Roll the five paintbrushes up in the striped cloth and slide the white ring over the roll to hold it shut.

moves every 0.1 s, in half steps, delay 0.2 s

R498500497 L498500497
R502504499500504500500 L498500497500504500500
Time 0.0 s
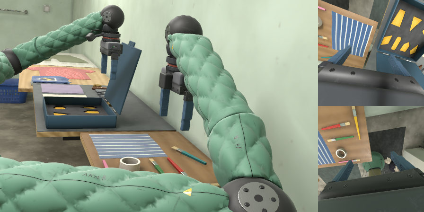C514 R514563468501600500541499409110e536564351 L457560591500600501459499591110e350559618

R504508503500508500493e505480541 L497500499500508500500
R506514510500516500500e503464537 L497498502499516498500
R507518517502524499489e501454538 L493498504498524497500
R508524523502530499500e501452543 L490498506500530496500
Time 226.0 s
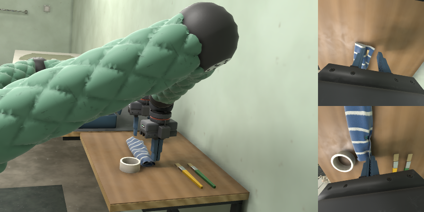C514 R507612522499600501588500548002e519507401 L494610573501600500598499521037e379564616

L495514496500500500496
L493508495
L491504491500500500496
L489502492
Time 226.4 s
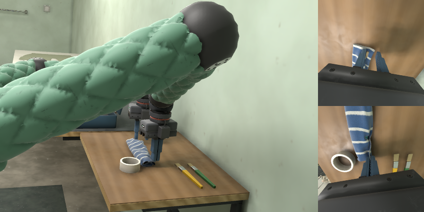C514 R507612522499600501588500548002e519507402 L494613573501600500598499520029e379564616

L490504494500500500496
L494508494
L498510497500500500497
L501508497
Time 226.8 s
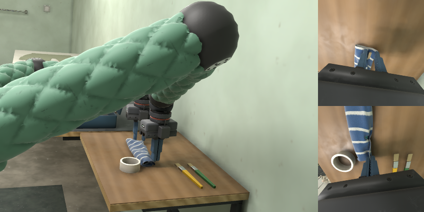C514 R507612522499600501588500548002e519507402 L492614572501600500598499521021e378565616

L501506497
L500504496
hold
hold
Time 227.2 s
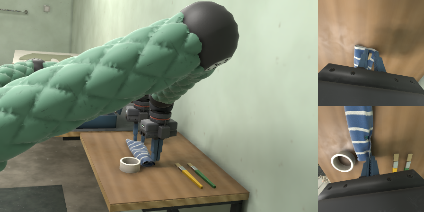C514 R507612522499600501588500548002e519507402 L492616572501600500598499521018e378565616

hold
L500502496500500500497
hold
hold
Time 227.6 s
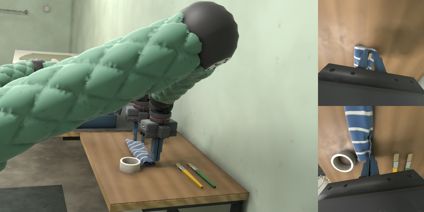C514 R507612522499600501588500548002e519507402 L492616572501600500598499521018e378566616

hold
L498502497
hold
L498502497500500500497
L498502497500500500508
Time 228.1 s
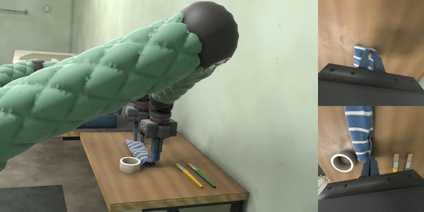C514 R507612522499600501588500548002e519507402 L491616572501600500598499521015e377566616

L498502497
L498502497
L498502497501500502497
L498502497501500502509
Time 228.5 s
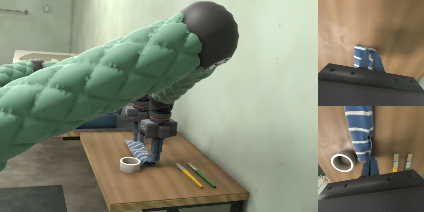C514 R507612522499600501588500548002e519507402 L491616572501600500598499521013e377566616

hold
hold
hold
hold
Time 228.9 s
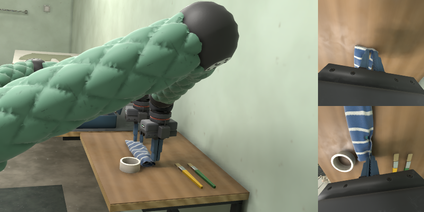C514 R507612522499600501588500548002e519507402 L491616572501600500598499521012e377566616

L498502497500500500497
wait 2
L501502497
L501502497500500500497
hold
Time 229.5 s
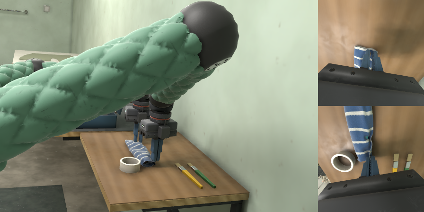C514 R507612522499600501588500548002e519507402 L491616572501600500598499521008e377566616

L498502497500500500497
hold
hold
hold
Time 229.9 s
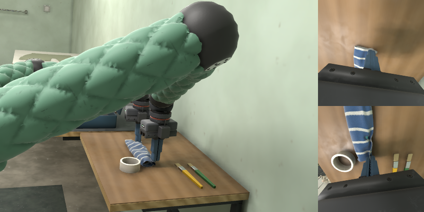C514 R507612522499600501588500548002e519507402 L491615572501600500598499521000e377566616

hold
L501500497
L501496497500500500514
L501490497500500500508
L499486498500500500513
L500486500
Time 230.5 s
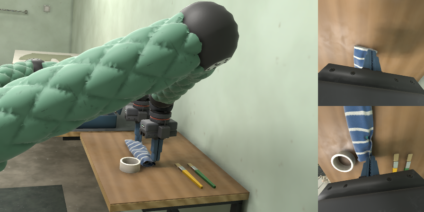C514 R507612522499600501588500548002e519507402 L491615572501600500598499521012e377566616

L501486502501500502518
L502488503
L502490503500500500510
L502490503
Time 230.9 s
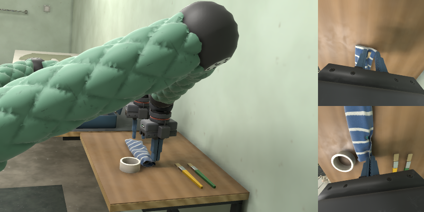C514 R507612522499600501588500548002e519507402 L491612573500600500598500521024e377565616

L501488502500500500508
L501490502
L501490502502500499503
L503494501
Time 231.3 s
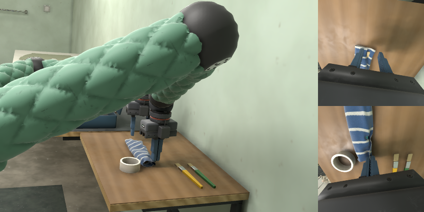C514 R507612522499600501588500548002e519507402 L491610574500600500598500521042e377564616

L502496499500500500500
hold
hold
hold
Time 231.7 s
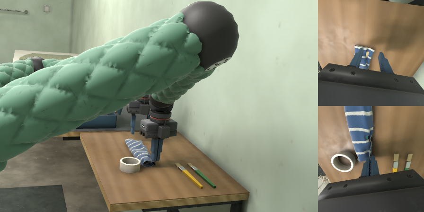C514 R507612522499600501588500548002e519507402 L492608575501600500598499521045e377564616

L505500493
L513502486500500500497
L522504474500498500508e512506498
L531506465500496500500e519506496
L533508461e527510494
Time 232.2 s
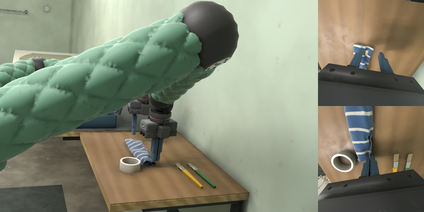C514 R507612522499600501588500548002e519507401 L493609574501600500598499521045e379564616

L530510463500498500497
L522510469500498500500
L511514478
L504516486
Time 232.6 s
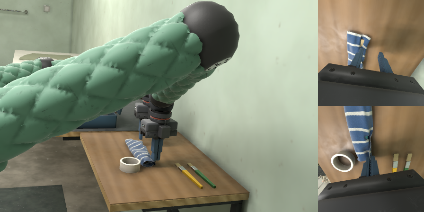C514 R507612522499600501588500548002e519506402 L500610566500600500597499523043e387563614

L498516492
L495514496
L495512496
L497508495
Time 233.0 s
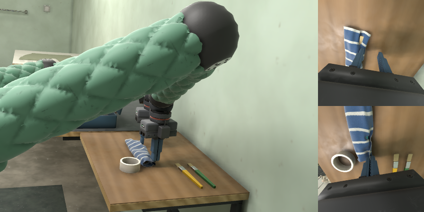C514 R507612522499600501588500548002e519507402 L501614564500600500597500523040e389564613

hold
hold
hold
hold
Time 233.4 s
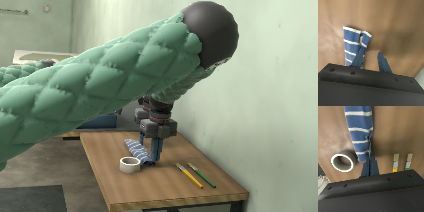C514 R507612522499600501588500548002e519507402 L500615564500600500597500523040e389565613

hold
R498498497
R498496497
R498492497
R498488497
R500486496
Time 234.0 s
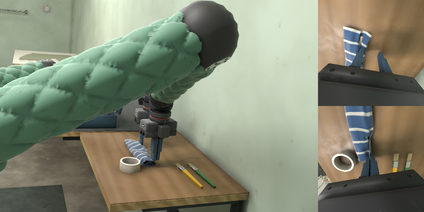C514 R506612522499600501588500548002e518506402 L500615564500600500597500523040e389565613

R500486496
R499486494
R499484494
R499482494
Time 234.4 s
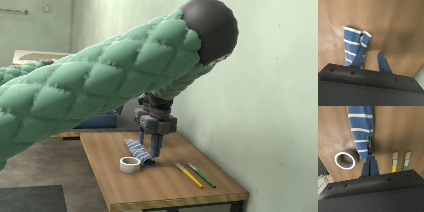C514 R506608522499600501588500548002e518505401 L500615564500600500597500523040e389565613

R499482494
R499484494 L499508498
R500484496
R500482496
